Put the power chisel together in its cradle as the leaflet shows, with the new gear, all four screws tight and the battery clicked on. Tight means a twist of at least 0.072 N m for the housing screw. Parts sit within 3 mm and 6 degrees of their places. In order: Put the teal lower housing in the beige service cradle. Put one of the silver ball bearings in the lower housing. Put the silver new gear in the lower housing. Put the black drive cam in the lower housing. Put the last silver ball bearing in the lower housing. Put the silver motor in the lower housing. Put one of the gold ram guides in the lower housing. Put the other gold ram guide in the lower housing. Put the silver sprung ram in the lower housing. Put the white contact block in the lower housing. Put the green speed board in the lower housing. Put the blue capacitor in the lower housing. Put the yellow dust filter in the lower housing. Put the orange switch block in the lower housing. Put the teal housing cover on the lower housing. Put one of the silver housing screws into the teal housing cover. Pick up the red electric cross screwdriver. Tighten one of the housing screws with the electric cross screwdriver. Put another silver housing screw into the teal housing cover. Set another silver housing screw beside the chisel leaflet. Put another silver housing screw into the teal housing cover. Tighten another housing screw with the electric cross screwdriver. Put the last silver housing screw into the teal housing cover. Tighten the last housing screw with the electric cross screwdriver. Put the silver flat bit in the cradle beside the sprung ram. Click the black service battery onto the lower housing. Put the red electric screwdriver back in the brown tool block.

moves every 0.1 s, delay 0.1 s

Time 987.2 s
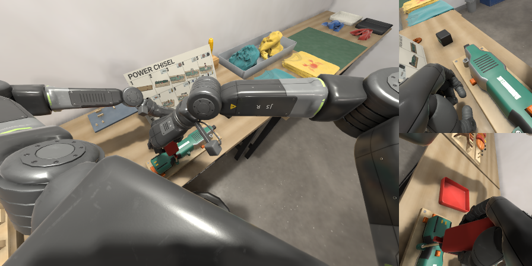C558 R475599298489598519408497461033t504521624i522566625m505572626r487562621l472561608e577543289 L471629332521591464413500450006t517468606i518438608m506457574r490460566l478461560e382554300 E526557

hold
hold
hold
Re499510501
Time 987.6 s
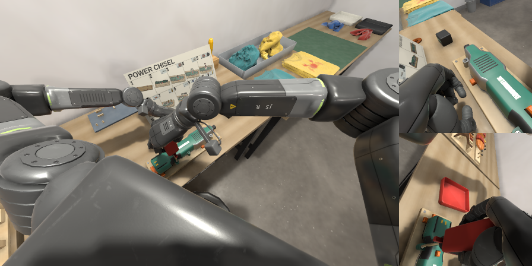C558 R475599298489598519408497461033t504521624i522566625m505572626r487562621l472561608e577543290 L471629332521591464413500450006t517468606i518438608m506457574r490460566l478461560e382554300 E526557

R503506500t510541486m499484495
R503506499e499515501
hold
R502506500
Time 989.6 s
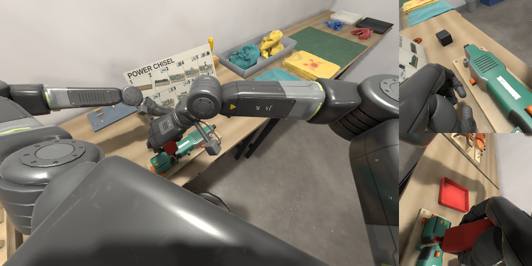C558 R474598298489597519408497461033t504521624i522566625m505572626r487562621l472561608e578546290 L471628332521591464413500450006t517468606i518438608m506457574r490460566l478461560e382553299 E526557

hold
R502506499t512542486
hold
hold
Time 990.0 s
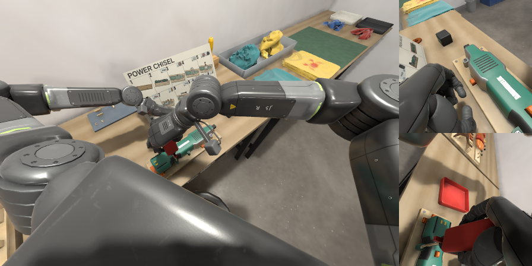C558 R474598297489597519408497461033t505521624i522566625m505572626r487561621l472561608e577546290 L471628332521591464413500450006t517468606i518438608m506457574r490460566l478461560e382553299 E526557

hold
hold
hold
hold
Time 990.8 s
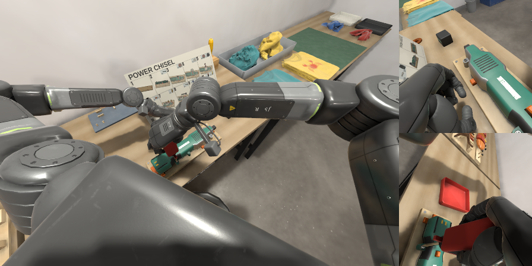C558 R475599298489598519408498461034t507521624i522567626m505572626r487561621l472561608e578546289 L471629332521591464413500450006t517468606i518438608m506457574r490460566l478461560e382554300 E526557

R504481497
R505480494
R506481492t508542485
R507483491
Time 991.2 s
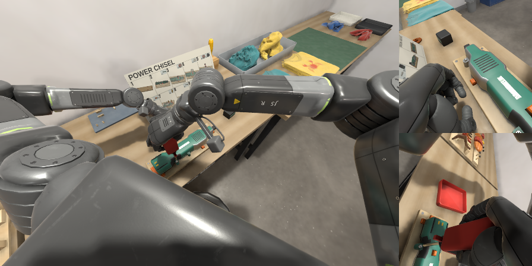C558 R476592297489598519408497461034t507521624i522567626m505572626r487561621l472561608e580542289 L471629332521591464413500450006t517468606i518438608m506457574r490460566l478461560e382554300 E526557

R507488492
R506492493
hold
R502497498
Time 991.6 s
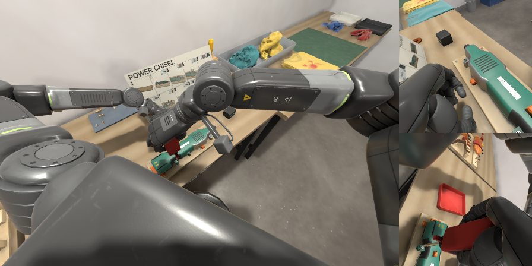C558 R479588294489598519408497461034t506521624i522567626m505572626r487561621l472561608e582540288 L471629332521591464413500450006t517468606i518438608m506457574r490460566l478461560e382554300 E526557

R501498499
hold
R503497499t507541485r501497500 Lt500502500i500497499
R513495499500502500500 Lt500505500i500495499
R525491499500504500500 Lt500504500
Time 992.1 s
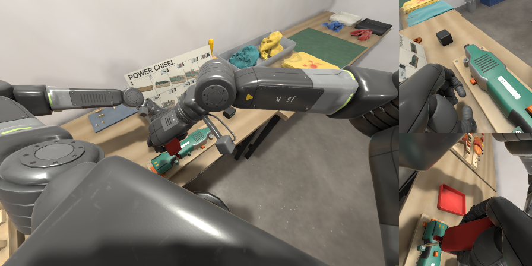C558 R481587294489598519408497462034t506521624i522567626m505572626r487561622l472561608e584540287 L471629332521591464413500450009t517470606i518435607m506457574r490460566l478461560e382554300 E526557

R536488500500506500500
R543487500500506500500 L501498498501500501500
R545485498500507500500 L495494495502499501500
R544484496500507500500 L487488491503498502500
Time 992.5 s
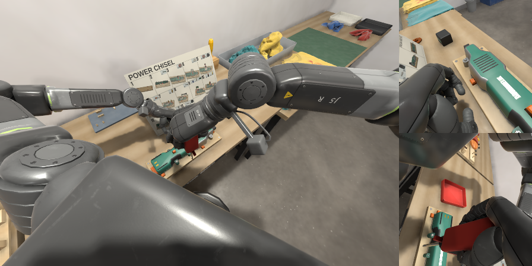C558 R497583294491598520405497470034t506521624i522567626m505572626r487561622l472561608e599538278 L470629331520592465414500450013t517472606i518433607m506457574r490460566l478461560e381553298 E526557

R544485496500507500500 L480482486504497503500
R545487497500507500500 L476478481505496503500
R546490499500507500500 L474477480506496504500
R547493502500507500500 L472477482506496504500
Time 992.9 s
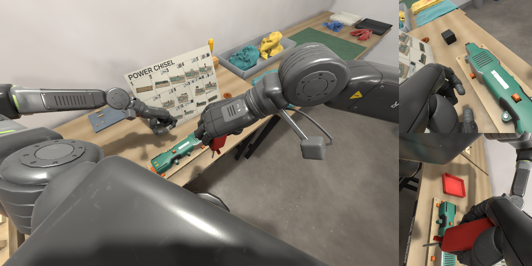C558 R515578294492598521402496480034t506521624i522567626m505572626r487561622l472561608e614538265 L461621325518595473416500445013t517472606i518433607m506457574r490460566l478461560e375543285 E526557

R548495507499508499500 L469476489506497504500
R549496509499508499500 L467476497506497504500
R549497511500508500500 L467478504505497504500
R550497511500508500500 L467478507505498505500
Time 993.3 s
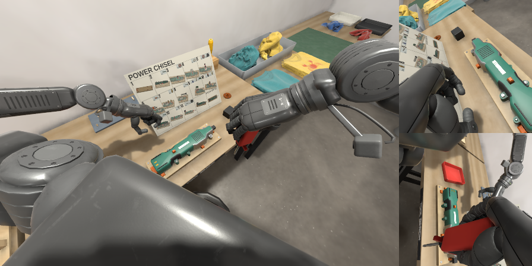C558 R535577298495598521400496492034t506521624i522567626m505572626r487561622l472561608e625541251 L447611324513598482419500441013t517472606i518433607m506457574r490460566l478461560e372533268 E526557

R548497510500508499500 L468478506505498505500
R548497509500508499500 L467478506506498505500
R547498508500508500500 L467479506506498504500
R547498508500508500500 L467480507506498504500
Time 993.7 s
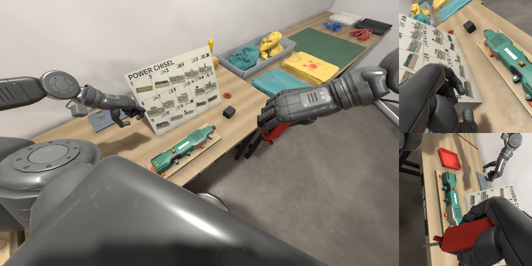C558 R555576302497598521400497503034t506521624i522567626m505572626r487561622l472561608e631543238 L432603326507599491421500439013t517472606i518433607m506457574r490460566l478461560e373530255 E526557

R548498509500508500500 L466479508506498505500
R549499509500507499500 L469479508505498505500
R548498509500507499500t507541485 L476483506504498504500
R547496509500508500500 L485488504
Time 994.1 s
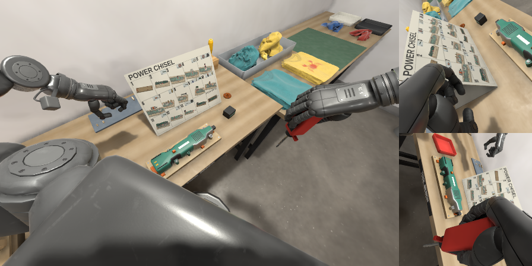C558 R575576306500598522401497514034t505521624i522567626m505572626r487561622l472561608e633545229 L419595330501600499423500436013t517472606i518433607m506457574r490460566l478461560e374529247 E526557

R547495509500508500500 L493494502501499501500
R546496509500508500500
R535497508500506499500
R524497506500504499500
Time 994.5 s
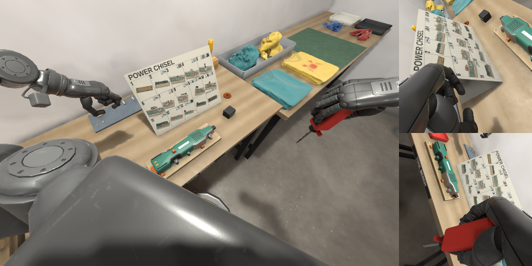C558 R593575310502598521403497525034t505521624i522567626m505572626r487561622l472561608e634546225 L417593330500600500423500436013t517472606i518433607m506457574r490460566l478461560e373529246 E526557

R512497504
R504498502500501500500
hold
hold
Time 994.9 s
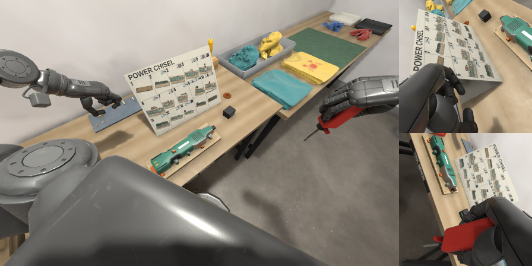C558 R595574310502598521404497526034t505521624i522567626m505572626r487561622l472561608e634546225 L417593330500600500423500436013t517472606i518433607m506457574r490460566l478461560e374529246 E526557

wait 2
L501499501
R500499501 L502500502
hold
R501499501
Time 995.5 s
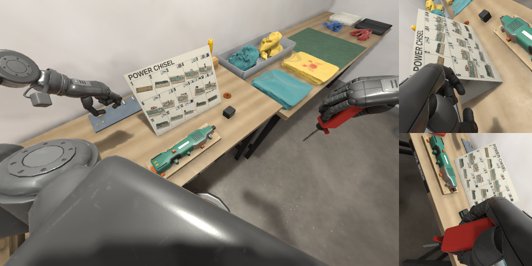C558 R595574310502598521404497526034t505521624i522567626m505572626r487561622l472561608e634546225 L417594331500600500423500436013t517472606i518433607m506457574r490460566l478461560e374529246 E526557

L500499500
hold
R502501500 L501501498
R503506501e500509501 L501507498e500508498
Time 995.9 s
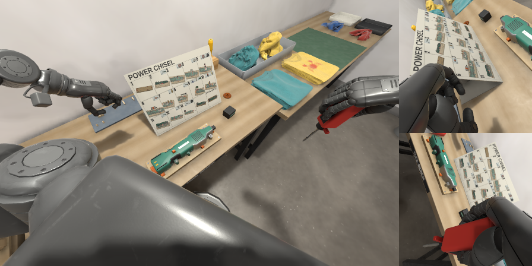C558 R595575311502598521404497526034t505521624i522567626m505572626r487561622l472561608e634546225 L417594330500600500423500436013t517472606i518433607m506457574r490460566l478461560e374529246 E526557

R503514501e500521502 L501514499e500518498
R501522500e501530503 L501521500e500524500
R500524500e501530502 L500525500e501523501
R501524500e501529502 L500525500e501522501
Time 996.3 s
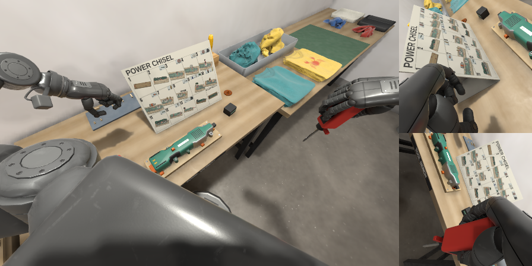C558 R595576310502598521404497526034t505521624i522567626m505572626r487561622l472561608e634549225 L417595329500600500423500436013t517472606i518433607m506457574r490460566l478461560e373530245 E526557

R501521501e501526503 L501521500e501521500
R501517501e501522503 L501516501e502519500
R500517500r501496498e501523503 L501517501e502520500
R501518500e502524503 L500519500e502520500
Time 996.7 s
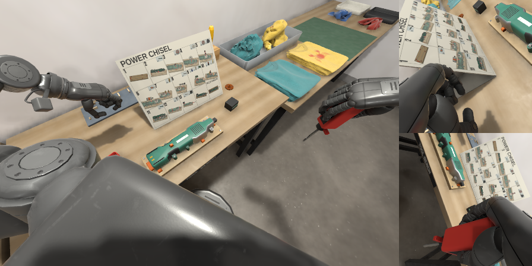C559 R594577308502598521404497526034t505521624i522567626m505572626r487561622l472561608e633552224 L416595328500600500423500436013t517472606i518433607m506457574r490460566l478461560e373530243 E526557

R501517500e502523503 L501518500e502519500
R501516500r501494498e502522503 L501517500e503519500
R500517500e502523503 L501517500e503520499
R500517500e502524504 L500517500e503521499
